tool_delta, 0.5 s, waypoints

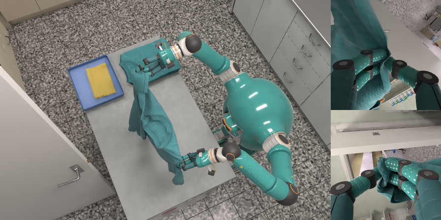R -109 1058 632, -89 18 -42, 17 98 8, 1, tips 0 -11 144, 12 6 144, -12 7 144. L 50 1292 316, -82 56 -7, -37 -64 -68, 0, tips 0 4 142, 12 -7 145, -12 -8 145. Base. Camera 1794, -1 92 40, 100 1 0

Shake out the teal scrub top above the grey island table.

R526534470477500500499t500521488i500485493m500486493 L475555419492516531500t500485492i500514494m500514494 B500500500
